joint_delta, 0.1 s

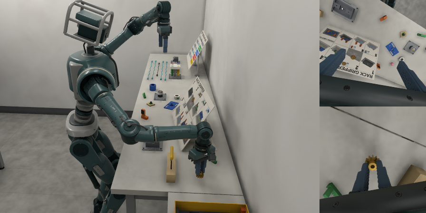R joints 48 60 -36 61 -115 94 -119, 477 -559 60, 0 0 -100, -94 -34 0, 17. L joints 127 6 -82 63 -60 115 -113, 417 4 468, 0 0 -100, 0 100 0, 110. Torso joints 425. Base. Camera 107 -1448 851, 18 87 -45, 98 -19 2

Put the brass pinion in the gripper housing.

R459550514649550531523483 L500501500501500500500500 B500500500
